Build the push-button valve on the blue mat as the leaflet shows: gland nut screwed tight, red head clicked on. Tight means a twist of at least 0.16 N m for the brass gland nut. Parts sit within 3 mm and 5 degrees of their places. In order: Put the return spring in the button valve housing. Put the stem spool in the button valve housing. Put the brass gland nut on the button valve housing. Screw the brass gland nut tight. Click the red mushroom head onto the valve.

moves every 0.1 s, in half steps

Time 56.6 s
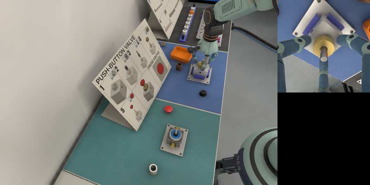C553 R568662408500600500507500600049t500467646i529517646m472516646e583547341

R500500500500392500500
R500500500500390500500
R500500500500392500500
R500500500500392500500
R500500500500416500500
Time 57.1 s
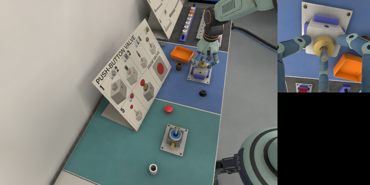C553 R568662408499600500419499558049t500467646i529517646m472516646e584547341

R498500501500460500500
hold
hold
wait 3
R502502499
hold
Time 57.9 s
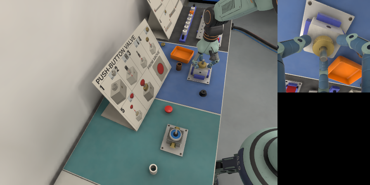C553 R568662408499600500414499550049t500467646i529517646m472516646e584547341

hold
hold
Rt500510500i491495500m504498500
hold
Rt500504500i497498500m504498500
Ri497498500m504498500
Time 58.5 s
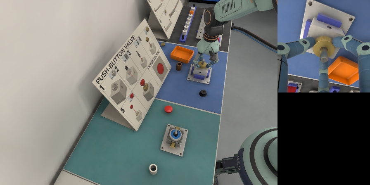C553 R568663408499600500414499550037t500475647i522513646m475514646e584547341

Ri501500500m504498500
Rm504498500
R500500500500524500500t500506498i493496497m506496497
R500500500500568500500t500510497i487493495m511494495
R500500500500596500500t500511496i486493494m512493494
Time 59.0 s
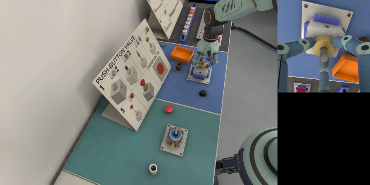C553 R568663408500600500428499570032t500475646i521512646m480513646e584547341

R500500500500606500500t500512495i485492493m513491493
R500500500500608500500t500513495i483491492m515490492
R500500500500608500500t500515494i481490491m517488491
R500500500500606500500t500516493i479489489m519487489
R500500500500608500500t500518492i477488487m521486488
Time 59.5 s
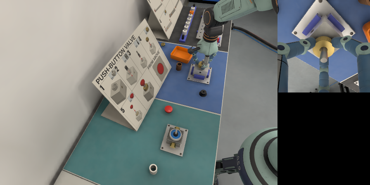C553 R567663408500600500522500598031t500476646i520512646m480512645e583547341

R500500500500598500500i478488488m521487488
R500500500500582500500t500517492
R500500500500562500500i477490488m518485489
R498500501501550502500
R498500501501534502500i475494489m515483490
